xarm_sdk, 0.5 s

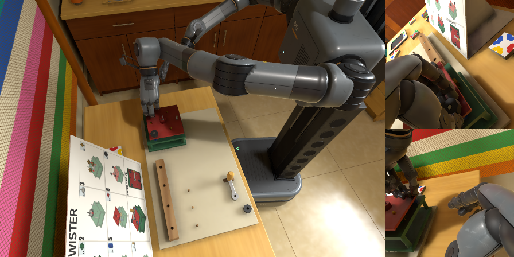R 526 -115 115, -9 80 -60, 100 9 -3, 96, tips 17 -13 122, 29 106 123, 6 107 125, -18 107 121. L 632 55 114, 0 0 -100, 7 -100 0, 19, tips 17 -29 124, 25 -64 124, 6 -64 125, -13 -41 58. Base. Camera 508 615 827, -4 -55 -84, -100 4 2
right.set_servo_cartesian([526.5, -115.3, 115.3, -177.2, -53.2, 93.0])
right.set_gripper_position(850)
right.move_thumb(16.9, -12.6, 122.0)
right.move_index(29.1, 106.0, 123.5)
right.move_middle(5.6, 106.9, 124.6)
right.move_ring(-18.0, 106.8, 121.1)
left.set_servo_cartesian([632.5, 54.8, 114.3, 180.0, 0.3, 4.3])
left.set_gripper_position(165)
left.move_thumb(16.6, -29.1, 123.6)
left.move_index(25.1, -64.4, 124.3)
left.move_middle(5.6, -64.2, 124.5)
left.move_ring(-13.4, -41.1, 58.3)
base.move(0.0, 0.0, 0.0)

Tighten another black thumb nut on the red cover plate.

right.set_servo_cartesian([526.0, -114.9, 115.6, -177.2, -53.2, 93.0])
left.set_servo_cartesian([632.5, 56.0, 115.1, 179.8, -0.1, -35.3])
left.set_gripper_position(37)
left.move_thumb(18.3, -44.9, 119.1)
left.move_index(24.1, -56.5, 121.8)
left.move_middle(5.6, -56.5, 121.6)
left.move_ring(-13.4, -42.1, 56.3)
base.move(0.1, 0.1, 0.0)
